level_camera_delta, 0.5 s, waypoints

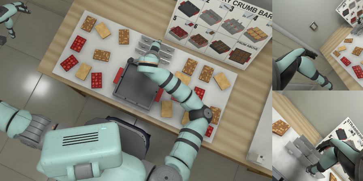R 78 1022 363, 5 99 10, 38 -11 92, 58, tips 13 4 105, 18 74 106, 3 75 105. L -394 749 369, 0 100 0, -41 0 -91, 81, tips 13 10 103, 18 -89 104, 3 -90 105. Base. Camera 1112, 0 98 18, 100 0 0

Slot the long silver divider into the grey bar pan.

R498507500502502499462t500520500i500482500m500481500 L500500500500500500500 B500500500
